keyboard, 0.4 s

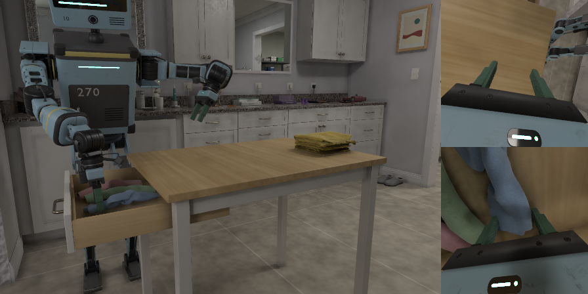R -402 353 920, 8 100 -4, 46 -7 -88, 70. L -102 107 1259, -44 87 -22, -46 -1 89, 70. Base. Camera 1017, 0 18 98, 100 1 0

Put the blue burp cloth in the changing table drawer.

R> f2 x6
